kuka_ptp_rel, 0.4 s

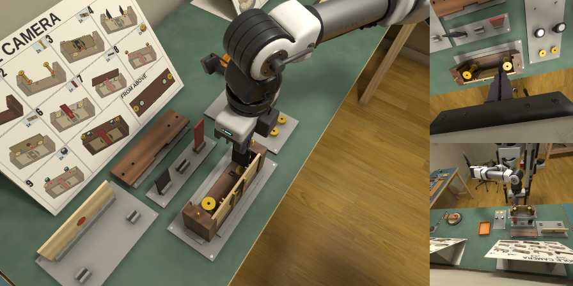R joints 34 108 -76 116 -68 94 66, 603 194 140, 0 0 -100, 34 -94 0, 3. Torso joints 554. Camera 381 416 636, 43 -31 -85, -58 -81 1

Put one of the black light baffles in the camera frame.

PTP_REL {A1 -0.03, A2 -1.50, A3 -2.72, A4 1.64, A5 -2.54, A6 -2.10, A7 0.65}
GRIP(0.1)
